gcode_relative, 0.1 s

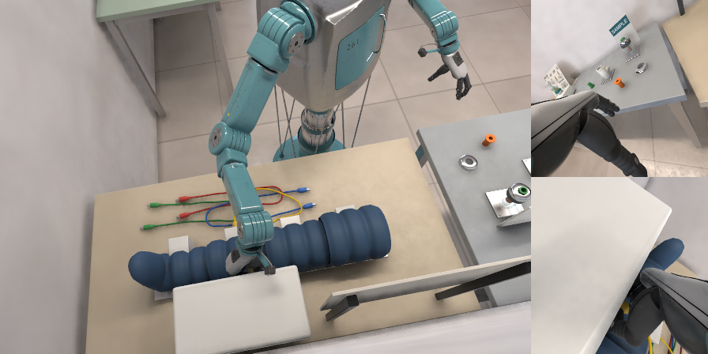R 333 -662 995, 34 18 -92, -51 -79 -34, 3, tips 15 34 105, 18 59 108, 6 45 63. L 339 272 933, 0 0 -100, -100 0 0, 96, tips 15 12 123, 21 -106 124, 4 -106 125. Base. Camera 523 -715 1928, -36 26 -90, 70 71 -7

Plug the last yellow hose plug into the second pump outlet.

T1 G91 G1 X0.9 Y-0.2 Z0.0 A0.0 B-0.1 C-0.7 S0.0
